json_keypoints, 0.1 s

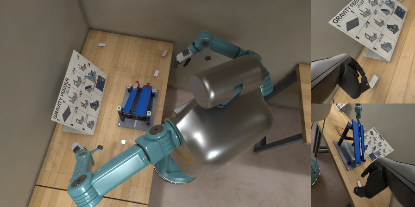R 410 -139 210, 0 0 -100, 25 97 0, 21, tips 15 22 125, 15 73 125, 6 43 74. L 269 577 93, 0 0 -100, -92 -40 0, 0, tips 18 -38 107, 19 -55 108, 6 -44 74. Base. Camera -54 364 1282, 29 -22 -93, -50 -86 5
{"right": {"points": [410.5, -139.2, 330.2, 405.2, -159.4, 210.2, 415.7, -119.3, 210.2], "thumb": [15.4, 21.5, 124.5], "index": [15.0, 72.7, 125.2], "middle": [6.4, 43.2, 73.7]}, "left": {"points": [269.1, 577.1, 213.4, 259.8, 572.7, 93.5, 278.1, 580.8, 93.4], "thumb": [17.8, -37.7, 106.8], "index": [19.0, -54.7, 107.9], "middle": [6.3, -43.6, 74.2]}, "base": [0.0, 0.0, 0.000]}

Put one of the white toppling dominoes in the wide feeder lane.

{"right": {"points": [410.6, -139.1, 330.2, 405.2, -159.5, 210.2, 415.8, -119.0, 210.1], "thumb": [15.5, 21.6, 124.6], "index": [15.1, 73.2, 125.4], "middle": [6.4, 43.3, 73.9]}, "left": {"points": [270.4, 581.0, 197.6, 260.0, 575.1, 77.6, 280.4, 586.3, 77.6], "thumb": [17.8, -32.7, 106.8], "index": [18.0, -61.0, 107.9], "middle": [6.2, -43.6, 74.4]}, "base": [-0.1, -0.1, 0.000]}
